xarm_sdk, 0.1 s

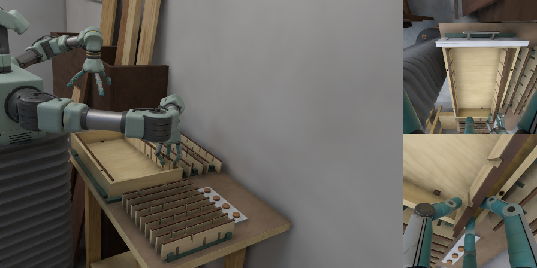R 512 -319 82, 1 0 -100, 98 -21 0, 30, tips 0 -23 147, 19 11 147, -20 12 147. L 454 150 266, 1 0 -100, 95 30 1, 142, tips 0 109 127, 95 -55 129, -95 -55 129. Base. Camera -367 -1246 715, 70 61 -37, 68 -72 11
right.set_servo_cartesian([512.4, -319.5, 82.4, 179.8, -0.3, 77.7])
right.set_gripper_position(178)
right.move_thumb(0.0, -23.0, 146.8)
right.move_index(19.4, 11.3, 146.9)
right.move_middle(-19.9, 11.5, 146.5)
left.set_servo_cartesian([454.4, 150.1, 265.6, 179.7, 0.0, 107.3])
left.set_gripper_position(850)
left.move_thumb(0.0, 109.2, 127.0)
left.move_index(94.9, -54.9, 129.0)
left.move_middle(-94.9, -54.8, 129.0)
base.move(0.0, 0.0, 0.0)

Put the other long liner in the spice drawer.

right.set_servo_cartesian([512.4, -319.5, 82.5, 179.8, -0.3, 77.7])
right.set_gripper_position(121)
right.move_thumb(0.0, -17.9, 146.8)
right.move_index(14.5, 8.3, 146.9)
right.move_middle(-15.9, 9.5, 146.5)
left.set_servo_cartesian([454.5, 150.2, 265.5, 179.7, 0.0, 107.3])
left.move_thumb(0.0, 109.3, 126.9)
left.move_index(95.7, -55.5, 128.0)
left.move_middle(-95.7, -55.4, 128.0)
base.move(0.0, 0.1, 0.0)
